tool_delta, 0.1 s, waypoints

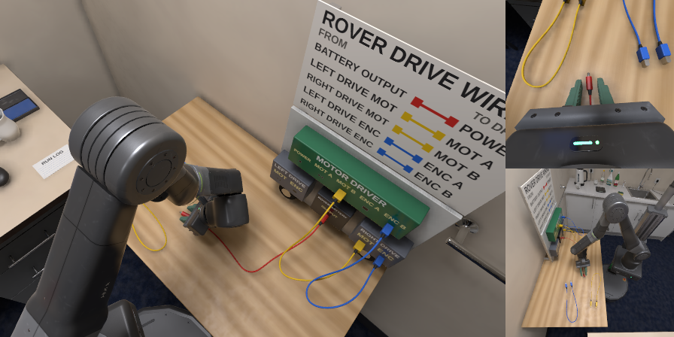R -140 825 358, -58 77 29, 45 0 89, 28. Camera 843, 5 84 53, 100 -6 0

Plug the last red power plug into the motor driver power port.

R500500500500500500472
